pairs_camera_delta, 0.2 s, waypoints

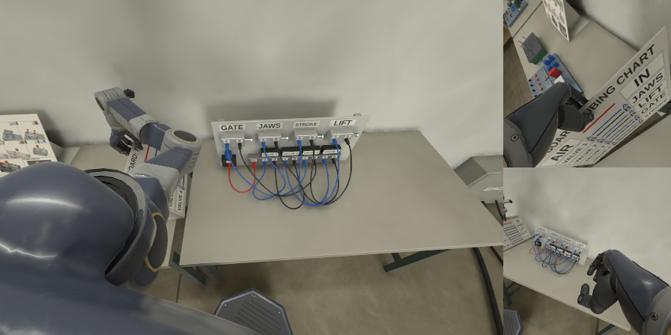R 584 139 195, -39 38 84, -7 -92 39, 10, tips 18 30 106, 17 65 108, 7 44 74, -10 40 66, -21 39 59. L -452 -79 790, 34 56 76, 94 -16 -30, 0, tips 16 -42 123, 21 -55 124, 2 -52 125, -13 -50 122, -27 -51 110. Base. Head 28 52. Camera 1673, 0 -61 -79

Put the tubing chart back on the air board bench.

R: position x=+1 y=+0 z=+0 rotation rx=+0.0 ry=-0.1 rz=+0.1 grip=-1 thumb thumb_x=+0 thumb_y=+0 thumb_z=+0 index index_x=+0 index_y=-1 index_z=+0 middle middle_x=+0 middle_y=+0 middle_z=+0 ring ring_x=+0 ring_y=+0 ring_z=+0 little little_x=+0 little_y=+0 little_z=-1 | L: position x=+25 y=-10 z=-10 rotation rx=-0.6 ry=-4.4 rz=+3.4 thumb thumb_x=+4 thumb_y=-36 thumb_z=-21 index index_x=-1 index_y=+18 index_z=-10 middle middle_x=+3 middle_y=+13 middle_z=-8 ring ring_x=+1 ring_y=+5 ring_z=-3 little little_x=+0 little_y=-1 little_z=+0 | base forward=+0 left=+0 turn_left=+0.0
